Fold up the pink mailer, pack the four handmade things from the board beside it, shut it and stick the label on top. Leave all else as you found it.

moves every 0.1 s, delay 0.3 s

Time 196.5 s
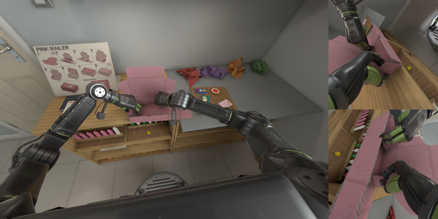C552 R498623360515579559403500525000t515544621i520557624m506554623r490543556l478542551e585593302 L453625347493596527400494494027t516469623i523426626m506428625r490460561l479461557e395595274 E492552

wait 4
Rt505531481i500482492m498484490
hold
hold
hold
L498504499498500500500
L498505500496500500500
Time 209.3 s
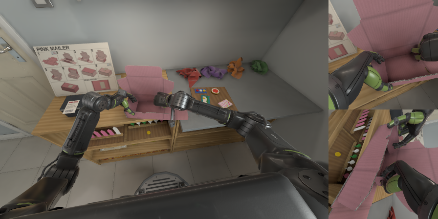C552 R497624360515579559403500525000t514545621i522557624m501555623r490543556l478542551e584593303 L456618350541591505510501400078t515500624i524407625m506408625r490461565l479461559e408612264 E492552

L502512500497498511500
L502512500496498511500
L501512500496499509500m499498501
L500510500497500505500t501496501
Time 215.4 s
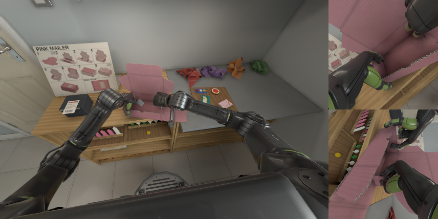C552 R497624359515579559403500525000t515544621i522557624m501555623r490543556l478542551e584594302 L452622349491600503490502401076t515497625i524407625m503404625r490460568l479461559e407606272 E492552

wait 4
L500498498
hold
hold
hold
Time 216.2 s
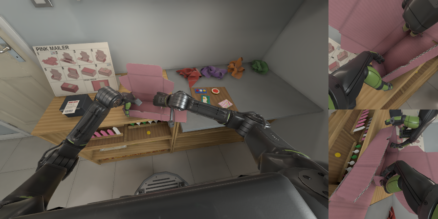C552 R497624359515579559403500525000t515545621i522557624m501555623r490543556l478542551e584594302 L452621348491600501486500401077t515499625i524407625m506406625r490460567l479461559e406605272 E492552

L497499499501507501500
L495498499501515501500
L494498499502518501500
L494498500502518501500
L494498500502518501500
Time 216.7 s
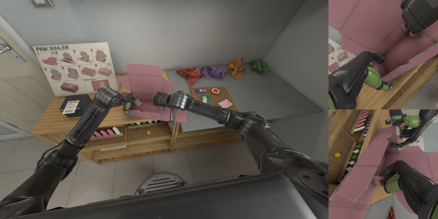C552 R497624359515579559403500525000t515545621i522557624m501555623r490543556l478542551e584594302 L451621348491600502482500402077t515499625i524407625m506406625r490460567l479461559e405605272 E492552

L494497500502518501500
L494498501502518501500
L494499503502518501500
L494500503502518501500
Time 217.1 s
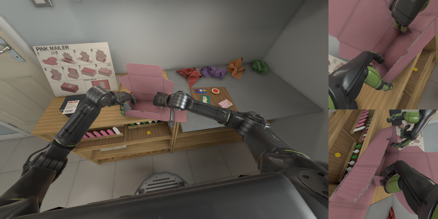C552 R497624359515579559403500525000t515545621i522557624m501555623r490543556l478542551e584594302 L449620348490599507456502410077t515499625i524407625m506407625r490460567l479461559e399602269 E492552

L494499503502518501500t500501500m500501500
L494499503502518502500
L494500503502518502500t500497499i500503500m500503500
L496500503502518501500t500493500i500504500m500504500r500500499
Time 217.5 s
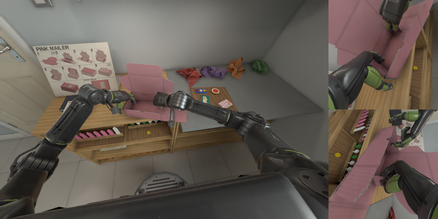C552 R497624359515579559403500525000t515545621i522557624m501555623r490543556l478542551e584594302 L446620350491599513433503426077t515499625i524407625m506407625r490460567l479461559e394599268 E492552

L498499504501518501500t500498500i500504500m500505500
L499499505501518501500t500495500i500503500
L499499506502518501500t500487500i500507501m500507500r500500498l500500498
L500500505502518502500t500496500i500504500m500504500r500499500l500501500
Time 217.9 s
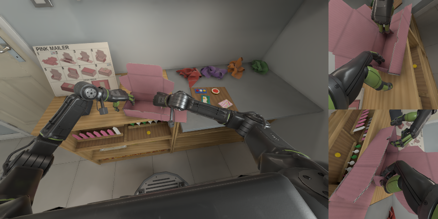C552 R497624359515579559403500525000t515545621i522557624m501555623r490543556l478542551e584594302 L443620352493598518415503447072t516496624i524410625m506409625r490460566l479461559e392595269 E492552

L501501505502518502500t500498500i500503500l500500501
Rt503530482 L503502504502518501500t500489499i500508499m500508499r500499499l500500499
L504503502502518501500t500497500i500505500m500505500r500500501l500500501
L505503502502518502500t500497500i500505500m500505500
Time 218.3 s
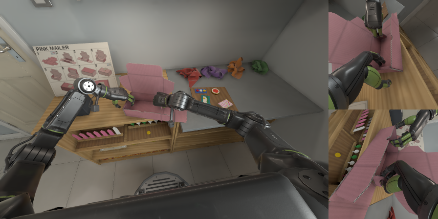C552 R497624359515579559403500525000t515545621i522557624m501555623r490543556l478542551e584594302 L443620355496598521404502473056t516487625i524416626m506416625r490460565l479461558e394593274 E492552

L505504503502518502500t499497500i500510500m500509501
L505504502501514501500t500494500i500508500m500508500
L503504501501510500500t500492498i500504499m500503499r500500498l500500499
L501505500t500497500i500504500m500504500r500500499l501500500
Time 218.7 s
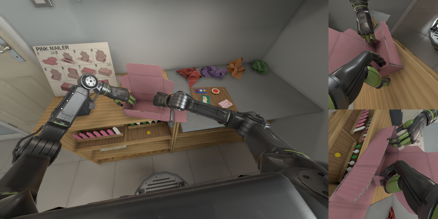C552 R497624359515579559403500525000t514544621i522557624m501555623r490543556l478542551e584594302 L444622356501597525400501501047t515483625i524422625m506422625r490460566l479461559e398591279 E492552

L500506499500501501500t500490500i500511500m500511500
L500504499r500500501
L500501499t500491500i500505500m500505500
L500501499500500500500t500497500i500505500m500505500
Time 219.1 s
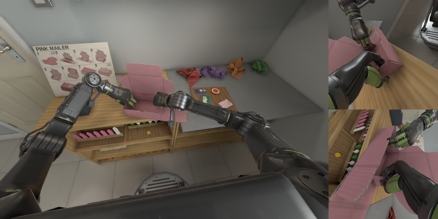C552 R497624359515579559403500525000t514544621i522557624m501555623r490543556l478542551e584594302 L446625357504596526401500516030t515476624i524431625m506430625r490460565l479461559e401590282 E492552

Lt500497500
Lt500498499i500501499m500501499
Lt501490497i499503498m500502498r500500499l500500498
Lt502482493i498507497m500506496r500500497l500500497
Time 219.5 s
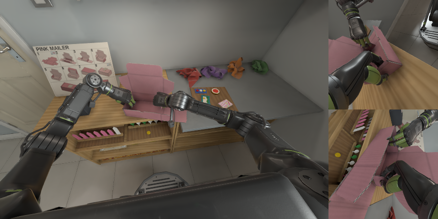C552 R497624359515579559403500525000t514544621i522557624m501555623r490543556l478542551e584594302 L446625358504596526401499517013t515467624i524440626m506439625r490460565l479461560e401590283 E492552

Lt503474489i498511496m499510495
Lt503474488i498511495m499510495r500500497l501500497
Lt503474488i498512495r500500497
Lm500510496l500500498
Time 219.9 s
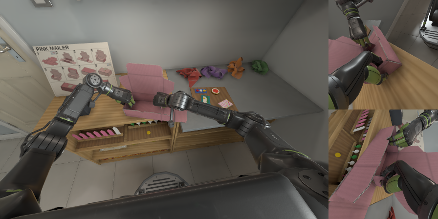C552 R497624359515579559403500525000t514544621i522557624m501555623r490543556l478542551e584594302 L445626358504596526401499517005t516464623i523444624m506444623r490459563l479461557e401590282 E492552

Lr499500497l500500498
Ll500500498
hold
Lr500499498l500499498
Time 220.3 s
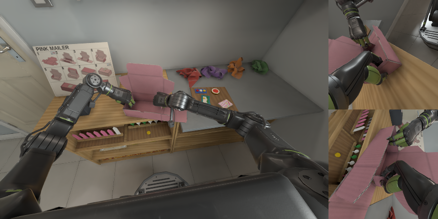C552 R497624359515579559403500525000t514544621i522557624m501554623r490543556l478542551e584594302 L445626357504596526401499517004t515463623i523444624m507444623r491460560l479461555e401590282 E492552

Rt501524487i498487494m504487493
Rt500509496i500495498m502496498
Rt500499500i500501500m499501500
Rt500497500i500503500m497502500 Lm498510495r500499499l500499499
Rt500495500i500505500m497504500
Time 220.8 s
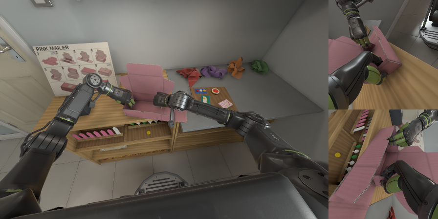C552 R497624359515579559403500525000t514544621i522557624m504555623r490543556l478542551e584594302 L445626358504596526401499516004t516463623i523444624m507444623r490459557l479460552e401590282 E492552

Rt500486502i501510501m499511501r500498504l500499501
Rt500486503i501507501m502509502l501498505
Rm505506501r500498507l500499504
Rt501496501r500500504l500499503
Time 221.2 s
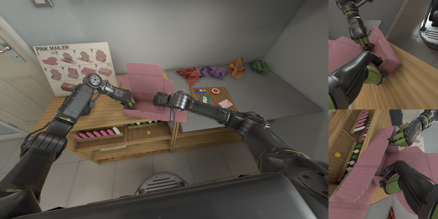C552 R497624359515579559403500525006t514539621i522562624m501559624r490543556l478542551e584594302 L446626357504596526401499517004t515463623i523444624m505444623r490458556l478459551e401590283 E492552

Rm503501500r500500502l500500502
Rr500500502
Rl500500502
Rr500500502
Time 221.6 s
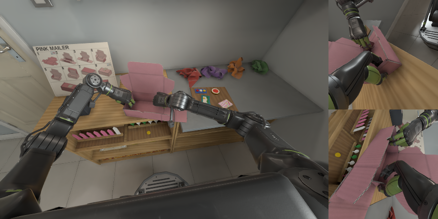C552 R497624359515579559403500525025t515527624i523567625m506567625r490541563l478540556e584594302 L446626357504596526401499517004t515463623i523444624m505444623r490458556l478459551e401590282 E492552

R501495499t500498500i501502500m500502500r500500502l500500502
R503478497
R505462495t500497500i500502500m500503500r500499501l501500501
R507461494498503502500e505482509
R507468495496505505500i500501500l501499501
R508480497493508508500 L501498497500498500500
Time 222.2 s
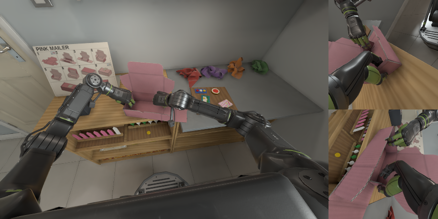C552 R497620358515579559403500525028t515525624i524569625m506569625r490541565l478540559e584592303 L446626357504596526401499517004t515463623i523444624m505444623r490458556l478459551e401590282 E492552

R510491498491510510500t500499500i500501500 L502497495500496500500
R511495498490511511500 L502497494500494500500t502478491i498511496m500509496r500499500l500499500
R510494497490511511500i500501500m500501500 L503497493500492500500t501484494i499508497m500506497
R509494497490511511500 L503498491500491500500
